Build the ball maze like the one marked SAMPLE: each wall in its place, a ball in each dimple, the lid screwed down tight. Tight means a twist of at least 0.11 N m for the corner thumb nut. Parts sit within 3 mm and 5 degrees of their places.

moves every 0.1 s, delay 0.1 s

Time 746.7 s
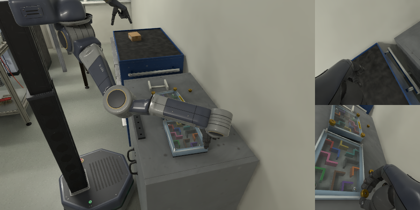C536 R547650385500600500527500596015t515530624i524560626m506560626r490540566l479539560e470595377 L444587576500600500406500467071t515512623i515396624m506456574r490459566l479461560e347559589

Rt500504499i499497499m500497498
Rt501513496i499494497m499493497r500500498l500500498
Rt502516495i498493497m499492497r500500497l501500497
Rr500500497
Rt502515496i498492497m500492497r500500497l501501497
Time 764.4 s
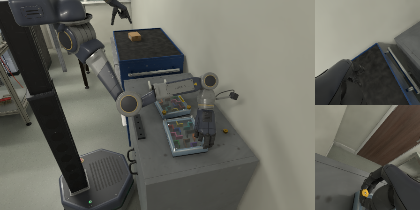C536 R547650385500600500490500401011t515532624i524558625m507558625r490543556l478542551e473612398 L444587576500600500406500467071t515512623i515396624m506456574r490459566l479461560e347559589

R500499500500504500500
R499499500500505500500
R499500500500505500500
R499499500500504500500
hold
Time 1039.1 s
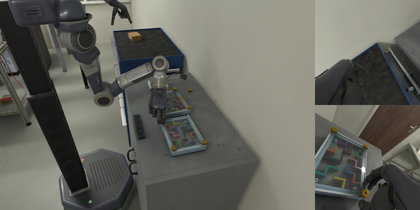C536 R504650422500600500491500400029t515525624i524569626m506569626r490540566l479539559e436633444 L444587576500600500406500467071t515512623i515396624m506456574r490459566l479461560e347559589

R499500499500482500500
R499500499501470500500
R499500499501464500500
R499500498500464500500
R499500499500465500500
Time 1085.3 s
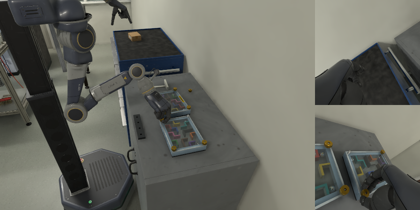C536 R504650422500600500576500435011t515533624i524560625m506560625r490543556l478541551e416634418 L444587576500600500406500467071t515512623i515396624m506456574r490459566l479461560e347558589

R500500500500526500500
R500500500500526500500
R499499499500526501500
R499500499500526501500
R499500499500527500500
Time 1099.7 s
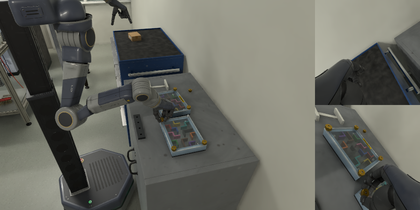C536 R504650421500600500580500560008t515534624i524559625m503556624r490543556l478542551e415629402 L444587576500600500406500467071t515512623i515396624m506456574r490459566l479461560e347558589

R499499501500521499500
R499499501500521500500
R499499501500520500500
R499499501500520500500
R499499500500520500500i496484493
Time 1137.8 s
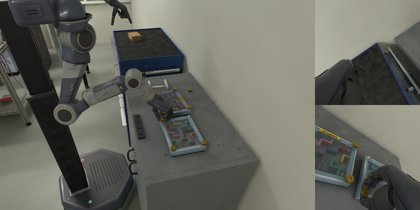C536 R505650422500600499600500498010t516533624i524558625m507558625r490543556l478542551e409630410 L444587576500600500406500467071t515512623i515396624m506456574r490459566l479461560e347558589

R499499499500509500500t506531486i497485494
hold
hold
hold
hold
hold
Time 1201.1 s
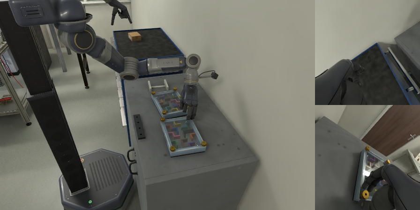C536 R536650427492600497491496400023t514526624i523563625m506565625r490543557l478542551e465612467 L444587576500600500406500467071t515512623i515396624m506456574r490459566l479461560e347559589

Rt501499500r500499504l500499504
Rr500500503l500500502
Rr500500502l500500502
Rm501501500r500500502
Rr500500502l501500502
Rr500500502
Rr500500502l500500502
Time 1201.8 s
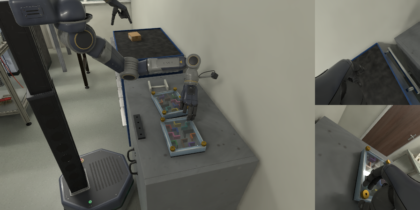C536 R536650427492600497491496400030t515524624i523569625m507569625r490541565l478539558e465612467 L444587576500600500406500467071t515512623i515396624m506456574r490459566l479461560e347559589

Rr500500502l500500502
hold
Rr500499501
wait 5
R499500499501498498500
R498500500502495496500
R498499500503490495500e484508502
R498499499503483495500e479512500
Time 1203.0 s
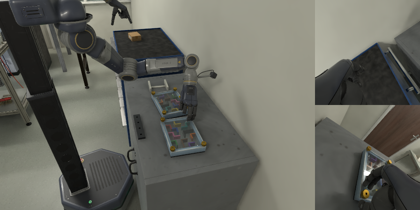C536 R536650428495600498495497400030t515524624i523569625m507569625r490540566l478539559e463614467 L444587576500600500406500467071t515512623i515396624m506456574r490459566l479461560e347559589

R498500499502473497500
R499500499501464499500
R500499499500460499500
R499499499500460500500
R499500499500460500500
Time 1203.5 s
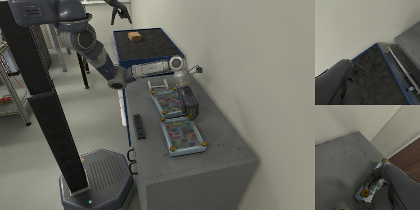C536 R536650428500600500554500416030t515524624i523569625m507569625r490540566l478539559e447625460 L444587576500600500406500467071t515512623i515396624m506456574r490459566l479461560e347559589

R499500498500459500500
R499500498500459500500
R499500499501459500500
R500501499501460500500
R500501499501460500500
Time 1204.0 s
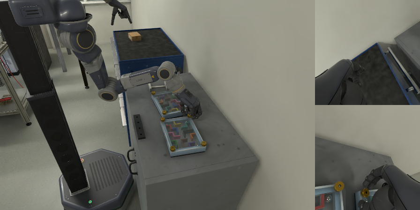C536 R536650428500600500596500471030t515524624i523569625m507569625r490540566l478539559e442631450 L444587576500600500406500467071t515512623i515396624m506456574r490459566l479461560e347559589

R499500499501459500500
R499500498500459500500e526493497
R500500499500459500500e531491497
R500500499501459500500e534489493
R500500498501459500500e535487490
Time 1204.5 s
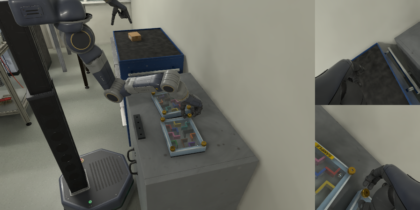C536 R536650428500600499589501546030t515524624i523569625m507569625r490540566l478539559e453629446 L444587576500600500406500467071t515512623i515396624m506456574r490459566l479461560e347559589

R500499499500459500500e534486488
R499499499500460500500e531486485
R499499498500463500500e527486484
R499499498500477500500e517490490
R499500499501492500500
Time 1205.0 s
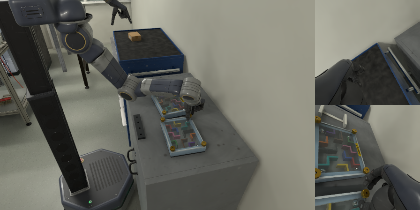C536 R536650428500600500529500596030t515524624i523569625m507569625r490540566l478539559e471621438 L445587576500600500406500467071t515512623i515396624m506456574r490459566l479461560e347559589

hold
hold
hold
hold
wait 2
R499499499
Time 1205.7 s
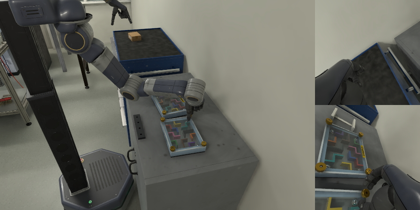C536 R536650428500600500526500596030t515524624i523569625m507569625r490540566l478539559e471620438 L444587576500600500406500467071t515512623i515396624m506456574r490459566l479461560e347559589

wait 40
Rt500504500i500496500m500496500
hold
Rt500504500i500496500m500496500
Rt500504500i500496500m500496500
Ri500496500m500496500
Rt500503500i500496500m500496500
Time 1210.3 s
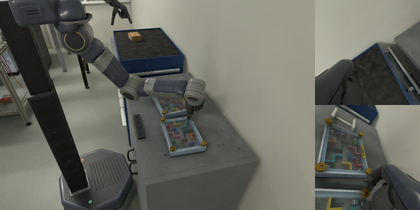C536 R536650428500600500526500596020t515529624i523564625m507564625r490540566l478539559e472620438 L444587576500600500406500467071t515512623i515396624m506456574r490459566l479461560e347559589

Rt500503500i500495500m500496500
Rt500504500i500495500m500501500
Rt500501500i500499500m500499500
Rt500507498i499498499m499497499r500501499l501500499
Rt501509497i499497498m499494498r500500497l501500497
Ri499496498
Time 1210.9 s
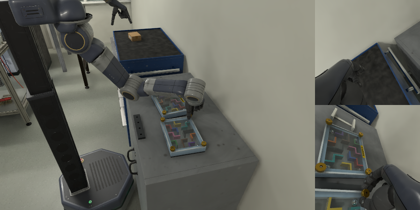C536 R536650428500600500526500596014t515532624i524560626m506562625r490540565l479539559e472620438 L444587576500600500406500467071t515512623i515396624m506456574r490459566l479461560e347559589

Rt500509497i499494498m500494498r500500497l500500497
Rt500509498r500500497l500500498
Rl500500498
Rr500500497l501501498
R499500499500503500500
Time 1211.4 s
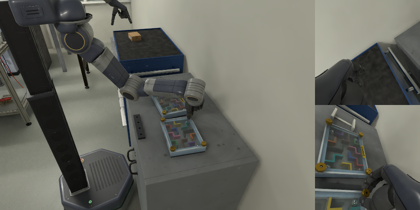C536 R536650428500600500526500596013t516532624i523560625m506561625r490540561l479540555e471620438 L444587576500600500406500467071t515512623i515396624m506456574r490459566l479461560e347558589

R499500499500508500500r500501497l500501498
R499500499500515500500
R500500499500521500500
R500500499500524500500r500501498l500501498
R499500499499526500500
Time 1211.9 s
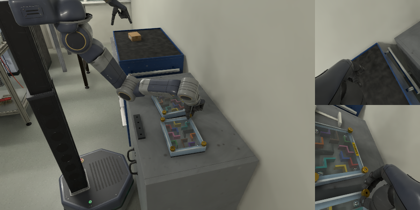C536 R536650428500600500554500584012t515533624i524559625m506561625r490541557l479541552e465624441 L444587576500600500406500467071t515512623i515396624m506456574r490459566l479461560e347558589

R499500499499526500500
R500500498500526499500r500502499
R500500498500526499500
R499500498500526500500e480506509
R500500498500525500500t501511496m500494497
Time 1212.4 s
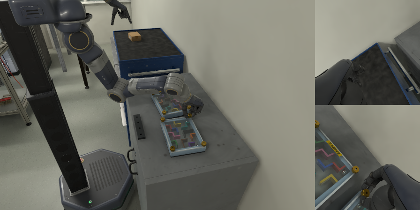C536 R536650428500600500588500548012t515533624i524560625m506561625r490543556l478542551e453628446 L444587576500600500406500467071t515512623i515396624m506456574r490459566l479461560e347558589

R500500498500525500500t501510497m500494498
R500500498500526500500
R500500498500526500500t501511497
R500500498500526500500t501513496i499494498m500493497
R499500498500526500500t501514496i499493498
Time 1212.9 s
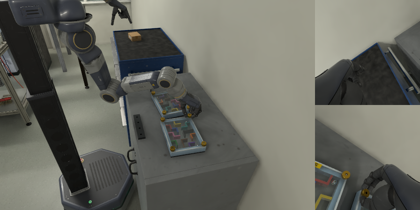C536 R536650428500600500600500506012t516533624i524560625m506560625r490543556l478542551e446630447 L444587576500600500406500467071t515512623i515396624m506456574r490459566l479461560e347558589

R499500499500526500500
R499500499500526500500t500511497i498494499m499494498
R499500498500526500500t500509497i499496499m499495498e500496514
R499500498500526500500
R499500498500526500500i499495498
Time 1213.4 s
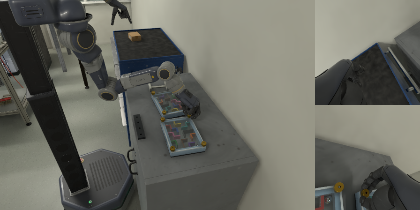C536 R536650428501600500588500453012t516533624i524559626m506560625r490543556l478542551e442630453 L444587576500600500406500467071t515512623i515396624m506456574r490459566l479461560e347559589

R500500498500526501500
R499500498500526501500
R499500499500526500500
R499500499500525500500
R499500498500525500500
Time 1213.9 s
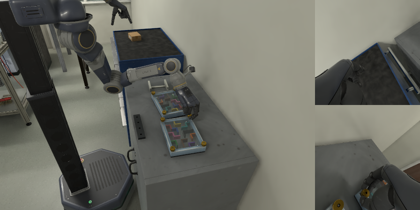C536 R536650428500600500559500419012t515532624i524559625m506560625r490543556l478542551e446626460 L444587576500600500406500467071t515512623i515396624m506456574r490459566l479461560e347559589

R499500498500526500500
R499500499500526500500
R499500498500526501500
R499500498500526501500
R498500498500523500500
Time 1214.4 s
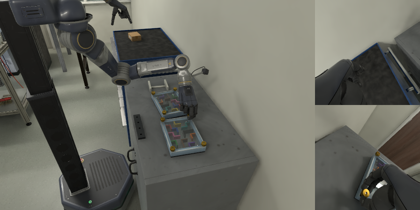C536 R536650428500600500509500400012t515532624i524559625m506560625r490543556l478542551e458617467 L444587576500600500406500467071t515512623i515396624m506456574r490459566l479461560e347559589

R498500499500517500500t500512497i498494498
R498500499500511500500t501513496m500495498
Rt501514496i498493498
hold
hold
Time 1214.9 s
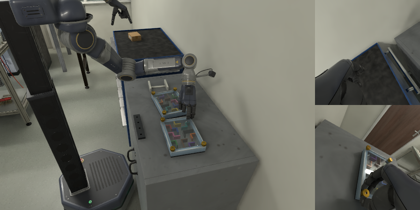C536 R536650428500600499491499400012t515533624i523560626m506560625r490543556l478542551e462614468 L444587576500600500406500467071t515512623i515396624m506456574r490459566l479461560e347559589

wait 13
Rt500512497
Rt500505499i499497499m500498499
Rt500499500i500501500m500501500
Rt500499500i500502500m500502500
Rt500498500i500503500m500503500
Rt500497500i500504500m500504500
Rt500493500i500508500m500507500r500499502l500499501
Ri500506500m500506500r500498506l501498505
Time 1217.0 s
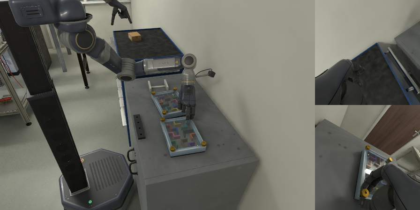C536 R536650428500600499491499400020t515529625i524564626m506564625r490543556l478542551e462614468 L444587576500600500406500467071t515512623i515396624m506456574r490459566l479461560e347559589

Rt500497500r500499505l500499504
R500500499r500499503l500499503
Rr500498504l501498503
Rl501498503
hold
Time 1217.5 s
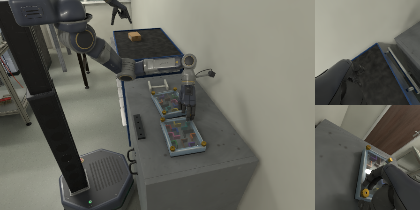C536 R536650428500600500491500400030t515524625i524569626m506569625r491540564l479538557e462614468 L444587576500600500406500467071t515512623i515396624m506456574r490459566l479461560e347559589

Rr500500502l500500501
Rl500500501
hold
Rr500501501l500501501
R499500499500499500500
R499499498500494500500e496500502
R500499498501487500500
R499500499501471500500
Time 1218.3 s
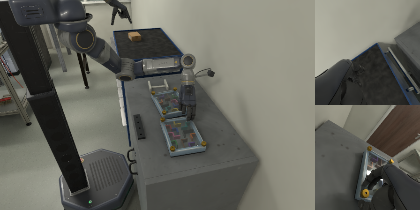C536 R536650428500600500498500400030t515524625i524569626m506569625r491540566l479539559e461614469 L444587576500600500406500467071t515512623i515396624m506456574r490459566l479461560e347558589

R499500499500457500500
R499499499500453500500
R499499499500455500500
R500500499500457499500
R500500499500457500500
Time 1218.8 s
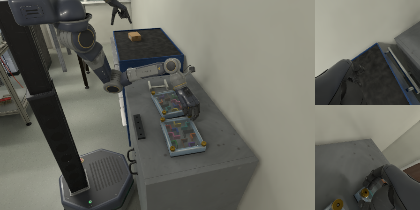C536 R536650428500600500569500428030t515524625i524569626m506569625r491540566l479539559e446625460 L444587576500600500406500467071t515512623i515396624m506456574r490459566l479461560e347558589

R500500498500457500500
R499500499501457500500
R499501499501457500500
R499501498501457500500e517499493
R499501498501457500500e526495496
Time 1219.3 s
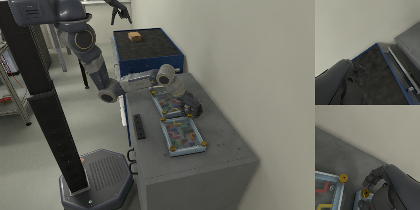C536 R536650428500600499600500501030t515524625i524569626m506569625r491540566l479539559e443631448 L444587576500600500406500467071t515512623i515396624m506456574r490459566l479461560e347558589

R500500499501456500500e532492495
R500500499500456500500e535489492
R500500499500457500500e537487489
R500499499501457500500e536485486
R499499498501458500500e534485484
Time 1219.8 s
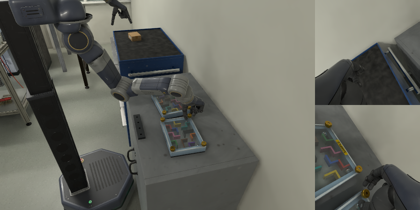C536 R536650428500600500567500574030t515524625i524569626m506569625r491540566l479539559e460626445 L444587576500600500406500467071t515512623i515396624m506456574r490459566l479461560e347559589

R499499498500466500500e526487486
R499499499500476500500
R499499499500487500500
hold
hold
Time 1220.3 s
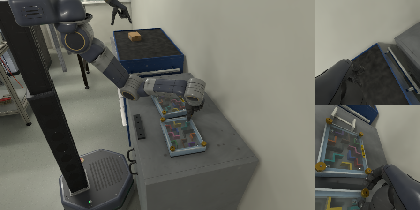C536 R536650428500600500526500597030t515524625i524569626m506569625r491540566l479539559e472620438 L444587576500600500406500467071t515512623i515396624m506456574r490459566l479461560e347559589

hold
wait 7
Rt500504500i500496500m500497500
Rt500506500i500494500m500496500
Ri500494500m500496500
Rt499505500i500494500m500495500
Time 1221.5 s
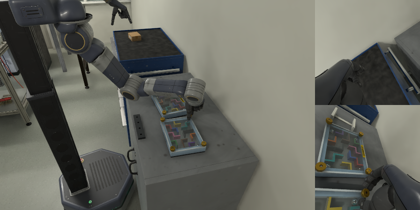C536 R536650428500600500526500597022t516528625i524565626m506566625r491540566l479539559e472620438 L444587576500600500406500467071t515512623i515396624m506456574r490459566l479461560e347559589

Rt499504500i500494500m500495500
Rt500505500i500494500m500495500
Rt500501500i500499499m500495500
Rt500503499i500496499m500499500
Rt501509497i499494498m500498498r500500498l500500499
Rt501512496i499492498m500497498r500500497l500500497
Rm500496498
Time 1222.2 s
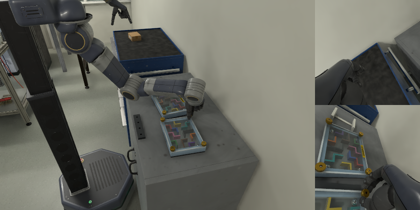C536 R536650428500600500526500597013t515532625i524560626m506561625r491540566l479539559e472620438 L444587576500600500406500467071t515512623i515396624m506456574r490459566l479461560e347559589

Rr499500497l501501497
Rt501510497m500495498r499500497l501501498
Rr500500497l501501498
R499499500500501500500r500500497l500500498
R499499500500506500500
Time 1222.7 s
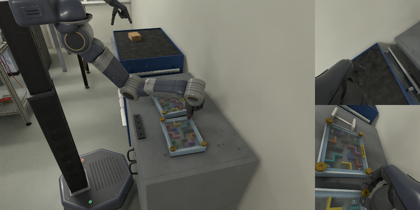C536 R536650428500600500526500596012t515533624i525559626m506560625r490540561l479540554e472620438 L444587576500600500406500467071t515512623i515396624m506456574r490459566l479461560e347559589

R499500499500513500500r500501497l500500498
R499499499500520500500
R499499500500524500500
R499500500500525499500r500501498l500501499
R499500499500526499500
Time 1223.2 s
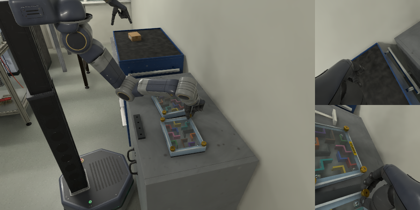C536 R536650428500600500556500583012t514533624i525559626m506560625r490541557l479540552e466623441 L444587576500600500406500467071t515512623i515396624m506456574r490459566l479461560e347559589

R499499499500526500500
R500499499500526500500t503511497r499501499l500501499e481506511
R500500499500526500500
R499500500500525500500
R499499500500525500500
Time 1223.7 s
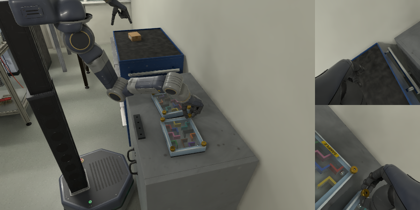C536 R536650428500600500589500546012t515532624i525559626m506560625r490543556l478542551e454628446 L444587576500600500406500467071t515512623i515396624m506456574r490459566l479461560e347558589

R499500499500526500500
R499500499500526500500t503513496i498493497
R499499499500526500500t503511497
R500499499500526500500i498493498
R500500499500526500500
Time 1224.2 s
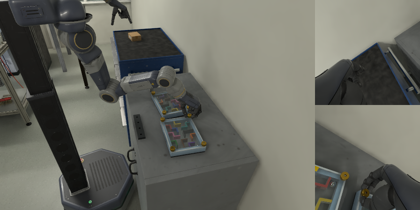C536 R536650428500600500600500494012t515532624i524559626m506560625r490543556l478542550e443631448 L444587576500600500406500467071t515512623i515396624m506456574r490459566l479461560e347558589

R499500499500526500500e495498511
R499500499500526500500
R500500499500526500500
R500500499500526500500
R500499499500525500500t502513496
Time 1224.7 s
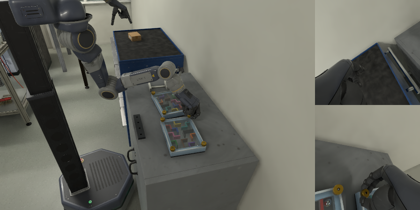C536 R536650428500600500587500451012t515532624i524559626m506560625r490543556l478542550e442630453 L444587576500600500406500467071t515512623i515396624m506456574r490459566l479461560e347559589

R500499499500525501500t502514496i498492497
R500500499500526500500
R500499498500526500500t503515496m500495498
R499499498500526500500t503516495i498492497
R499499499500526500500
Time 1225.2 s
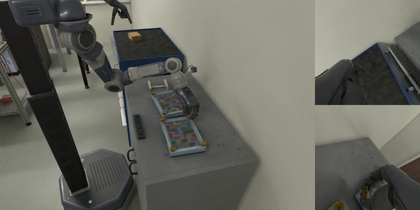C536 R536650428500600500554500416012t515532625i524559626m507560625r490543556l478542550e447625461 L444587576500600500406500467071t515512623i515396624m506456574r490459566l479461560e347559589

R499499499500526500500m499495498
R499499499500526500500
R499500499500526500500e521482512
R499500498500524500500
R499499498500519501500
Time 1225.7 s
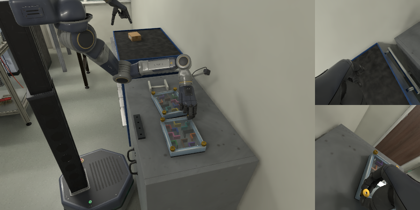C536 R536650428501600500503500400011t515533624i524559626m506560625r490543556l478542550e459615469 L444587576500600500406500467071t515512623i515396624m506456574r490459566l479461560e347559589

R499499498500513501500
R499499498500506500500
hold
hold
hold
hold
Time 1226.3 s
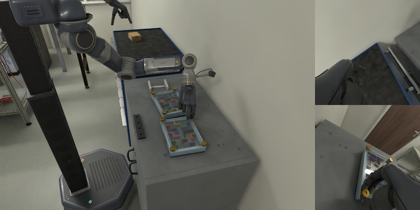C536 R536650428500600499491499400011t515533624i524559626m506559625r490543556l478542550e462613469 L444587576500600500406500467071t515512623i515396624m506456574r490459566l479461560e347559589

hold
hold
hold
hold
hold
hold
hold
hold
hold
Rt501515495
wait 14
Rt501508498i499496499m500498499
Rt500499500i500499500m500499500
Rt500499500i500502500m500502500
Rt500498500i500503500m500503500
Rt500497500i500504500m500504500
Rt500493499i500509499m500508500r500499502l500499501
Rr500498506l501498505
Rt500497500i500505500r500499504l500499504
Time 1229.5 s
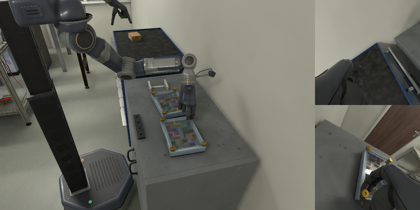C536 R536650428500600499491499400022t515527625i524564626m506565625r490542556l478542551e462613469 L444587576500600500406500467071t515512623i515396624m506456574r490459566l479461560e347559589

Rr500499503l500500504
Rr500499505l500499504
hold
Rr500500504l501499503
hold
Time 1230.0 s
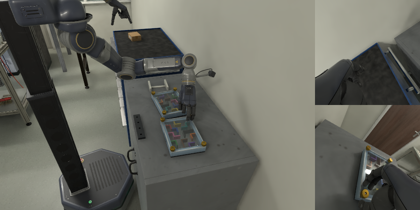C536 R536650428500600499492499400030t515524625i524569626m506569625r490540564l478539558e462613469 L444587576500600500406500467071t515512623i515396624m506456574r490459566l479461560e347559589

hold
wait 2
R500500499501495500500
R499501499501486500500
R499501499500470500500
R499500499500457500500
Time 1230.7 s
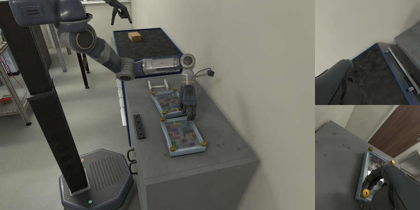C536 R536650428500600500507500400030t515524625i524569626m506569625r490540566l479539559e456617468 L444587576500600500406500467071t515512623i515396624m506456574r490459566l479461560e347559589

R499499499500454500500
R499499499500455499500
R500500499500456499500e479517478
R500500498500457500500
R500500498500457500500
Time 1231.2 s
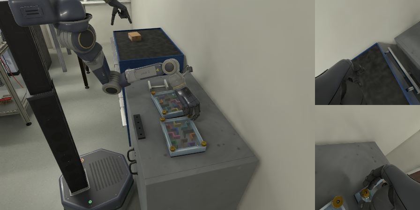C536 R536650428500600500580500440030t515524625i524569626m506569625r490540566l479539559e443628456 L444587576500600500406500467071t515512623i515396624m506456574r490459566l479461560e347559589

R499500499501457500500
R499500499501457500500
R499500498501457500500
R499500498501457500500
R500500499501456500500
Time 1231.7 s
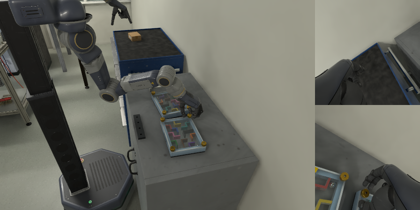C536 R536650428500600500600500509030t515524625i524569626m506569625r490540566l479539559e445630449 L444587576500600500406500467071t515512623i515396624m506456574r490459566l479461560e347559589

R500501499500456500500e536488494
R500500499500457500500e537486492
R499499499500457500500e536485487
R499499498500458500500
R499500499501466500500
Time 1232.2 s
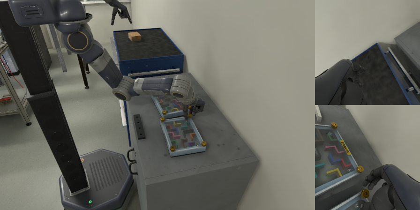C536 R536650428500600499561500580030t515524625i524569626m506569625r490540566l479539559e464624443 L444587576500600500406500467071t515512623i515396624m506456574r490459566l479461560e347559589

R499500499501476500500
R499499499500487500500
hold
hold
hold
